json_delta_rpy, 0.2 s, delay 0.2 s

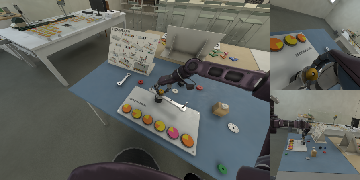R 471 -77 106, 0 -1 -100, 5 100 -1, 27, tips 12 19 104, 20 59 105, 5 59 105, -8 34 55, -18 33 50. Base. Camera 126 11 512, 62 12 -78, 19 -98 0

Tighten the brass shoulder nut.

{"arm": {"rotation": {"roll": 0.1, "pitch": 0.2, "yaw": 0.2}, "grip": 0.12, "thumb": {"thumb_x": 0.5, "thumb_y": 2.2, "thumb_z": -1.3}, "index": {"index_x": -0.5, "index_y": 0.9, "index_z": 0.1}, "middle": {"middle_x": 0.0, "middle_y": -2.3, "middle_z": -0.8}}}
